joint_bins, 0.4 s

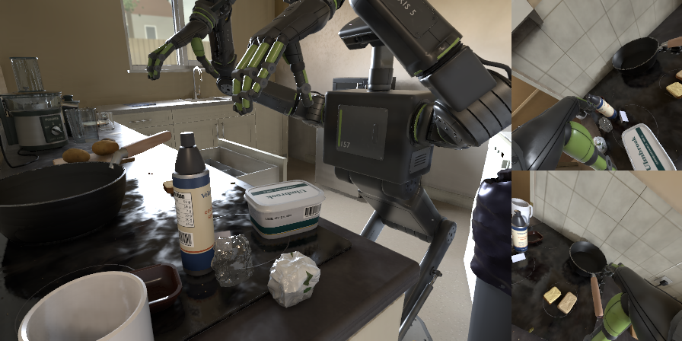R joints 114 34 -63 78 -103 103 -136, 535 -191 434, 1 9 -100, 100 -3 1, 96, tips 15 -30 112, 21 124 111, 4 126 112, -13 126 109, -30 122 87. L joints 103 26 -51 75 65 -106 31, 560 163 403, 0 0 -100, -99 15 0, 96, tips 15 12 123, 21 -106 124, 4 -106 125, -13 -107 122, -28 -104 102. Torso joints 296. Camera 856 513 445, -56 -77 -31, -80 60 -2

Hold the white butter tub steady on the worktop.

111 141 138 168 135 117 170 255 128 126 128 128 130 128 128 129 129 128 128 128 128 128 128 124 136 129 131 151 140 98 255 128 128 128 128 128 128 128 128 128 128 128 128 128 128 128 127
